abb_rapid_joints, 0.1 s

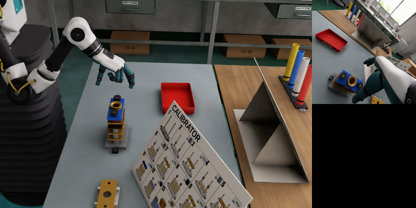R joints 22 23 123 21 -105 14, 473 -310 1053, 0 0 -100, 100 -4 0, 96, tips 15 -12 123, 23 105 125, 6 105 125, -10 40 69, -21 38 62. Torso joints 400. Base. Camera 593 -1308 1683, 2 81 -58, 100 -1 3
MoveAbsJ [22.4,23.1,122.8,21.4,-105.5,13.9], vmax, fine, tool0;
g_MoveTo 96.0;
Set_thumb [15.1,-11.8,123.2];
Set_index [23.4,104.5,124.6];
Set_middle [6.1,105.4,125.3];
Set_ring [-10.1,39.6,68.8];
Set_little [-21.5,38.5,61.5];
Set_torso [400.3];
Set_base [0.0,0.0,0.0];

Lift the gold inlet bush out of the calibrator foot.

MoveAbsJ [21.3,22.8,122.4,20.9,-104.0,13.6], vmax, fine, tool0;
g_MoveTo 77.9;
Set_thumb [15.1,-0.3,124.0];
Set_index [24.2,90.6,125.3];
Set_middle [6.1,94.2,125.3];
Set_ring [-10.2,39.7,66.5];
Set_little [-21.5,39.5,59.6];
Set_base [-0.1,-0.1,0.0];
